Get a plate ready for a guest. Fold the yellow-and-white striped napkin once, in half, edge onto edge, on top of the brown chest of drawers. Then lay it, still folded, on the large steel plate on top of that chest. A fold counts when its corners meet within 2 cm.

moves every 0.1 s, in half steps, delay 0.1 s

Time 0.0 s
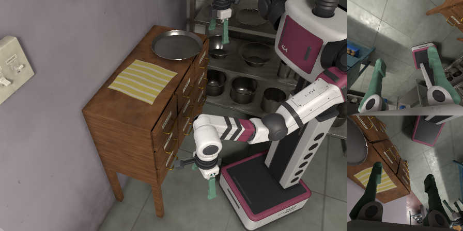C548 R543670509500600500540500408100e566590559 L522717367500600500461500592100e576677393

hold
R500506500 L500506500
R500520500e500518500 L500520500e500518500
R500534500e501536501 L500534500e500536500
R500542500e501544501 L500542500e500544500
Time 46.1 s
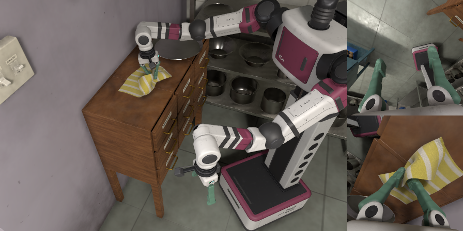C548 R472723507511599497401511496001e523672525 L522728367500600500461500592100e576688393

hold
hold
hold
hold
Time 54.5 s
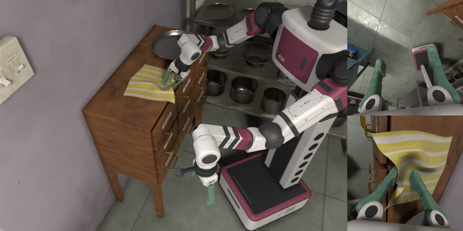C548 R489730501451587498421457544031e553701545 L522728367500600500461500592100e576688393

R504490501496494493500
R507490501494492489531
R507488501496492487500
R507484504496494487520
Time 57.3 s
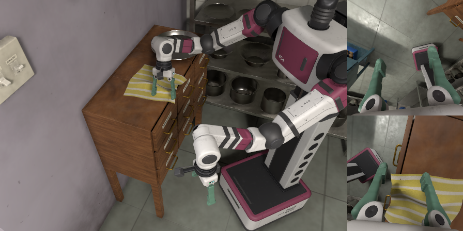C548 R485727478495594466407509537080e535692528 L522728368500600500461500592100e576688393

R500526503
R500520500
R500516500
R500514500
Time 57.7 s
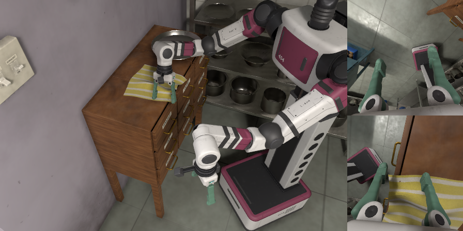C548 R485732478495594466407508537080e537694528 L522728367500600500461500592100e576688393

R494508494499500499500
R489504489
R483504483
R479504481
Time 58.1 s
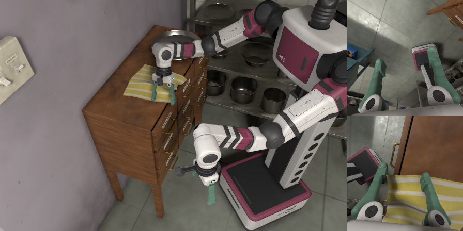C548 R483732476495594465407509537080e535693525 L522728368500600500461500592100e576688393

R478504480
R478504483
R476504484
R475504486
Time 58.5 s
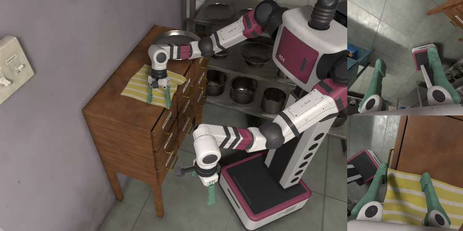C548 R478732472495594465407509537079e532690520 L522728367500600500461500592100e576688393

R479504487
R483502489
R489492494
R496480499500500500500
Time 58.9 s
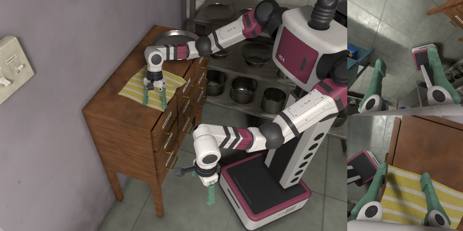C548 R474732470495594465407509537080e529687517 L522728367500600500461500592100e576688393

R503460506
R511450520501502501500
R526464547507502501500
R539484571510502502500
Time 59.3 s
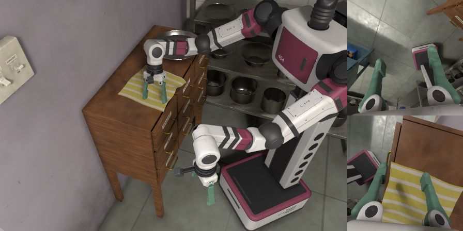C548 R477723475494594468408507538080e530687522 L522728367500600500461500592100e576688393

R546496584511504500500
R549500590514504500500
R550500591514504500500
R550498588513504502500
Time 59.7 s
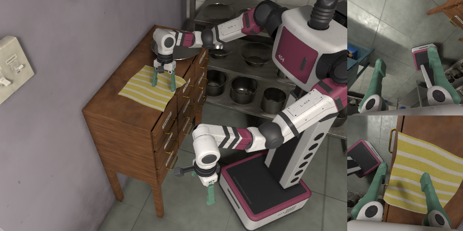C548 R486723492491597476409502541080e536689535 L522728368500600500461500592100e575688393

R547498583513504502500
R542500574511502500500
R529500553507502499500 L500500500
R517500531504502499500
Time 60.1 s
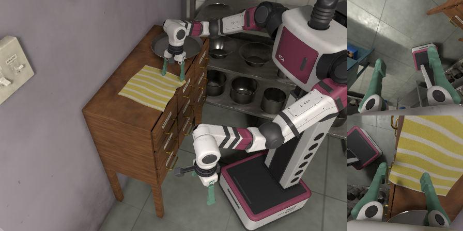C548 R496722510489598485410497543080e545686554 L522728368500600500461500592100e576688393

R508502514
hold
R500500500
hold
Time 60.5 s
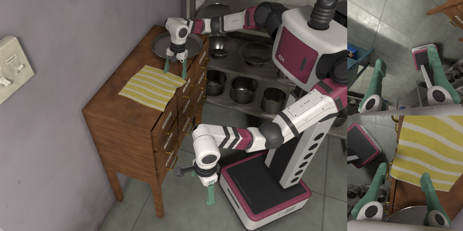C548 R497722511490598486410497543080e546685556 L522728367500600500461500592100e576688393

R503500500501500499475
R510506499
R518512496503502497473
R531522495507506493500
